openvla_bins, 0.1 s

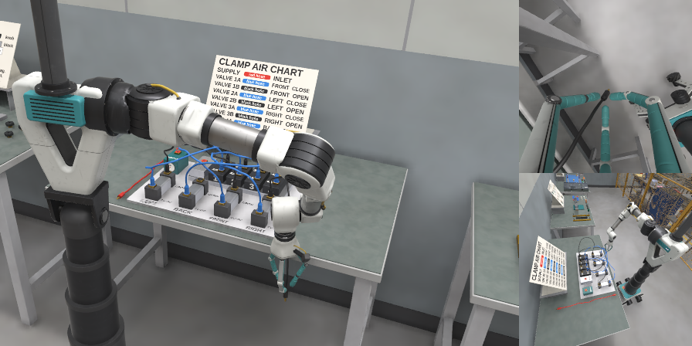R 80 342 1565, 4 82 57, -97 16 -17, 21, tips 0 -19 198, 14 8 198, -14 8 197. Base. Camera 1803, 5 -87 -48

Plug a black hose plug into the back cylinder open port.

127 129 130 128 128 128 32 128 125 129 133 131 130 124 131 130 128 128 128
